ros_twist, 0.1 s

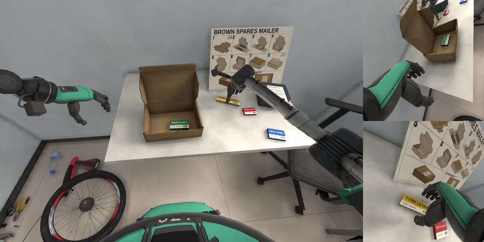R 619 -299 44, 2 -1 -100, 87 -49 2, 62, tips 15 8 124, 21 85 126, 4 85 125, -13 85 121, -28 88 109. L 453 266 151, 0 0 -100, -67 74 0, 70, tips 15 -4 124, 21 -90 125, 4 -89 125, -13 -90 122, -27 -90 109. Base. Head -5 48. Camera 120 -7 535, 59 -6 -80, -9 -100 1

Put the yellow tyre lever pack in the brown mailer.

right_twist: {linear: {x: 0.002, y: 0.007, z: -0.101}, angular: {x: 0.00, y: 0.00, z: 0.00}}
right_gripper: {position: 0.058}
right_thumb: {thumb_x: 0.001, thumb_y: 0.029, thumb_z: 0.000}
right_index: {index_x: 0.000, index_y: -0.028, index_z: 0.001}
right_middle: {middle_x: 0.000, middle_y: -0.031, middle_z: 0.000}
right_ring: {ring_x: 0.000, ring_y: -0.031, ring_z: 0.000}
right_little: {little_x: -0.001, little_y: -0.032, little_z: 0.003}
left_twist: {linear: {x: 0.000, y: 0.000, z: 0.000}, angular: {x: 0.00, y: 0.00, z: 0.00}}
left_gripper: {position: 0.070}
left_thumb: {thumb_x: 0.000, thumb_y: 0.000, thumb_z: 0.000}
left_index: {index_x: 0.000, index_y: 0.000, index_z: 0.000}
left_middle: {middle_x: 0.000, middle_y: 0.000, middle_z: 0.000}
left_ring: {ring_x: 0.000, ring_y: 0.000, ring_z: 0.000}
left_little: {little_x: 0.000, little_y: 0.000, little_z: 0.000}
cmd_vel: {linear: {x: 0.000, y: 0.000}, angular: {z: 0.00}}
head: {pan: 0.00, tilt: 0.00}
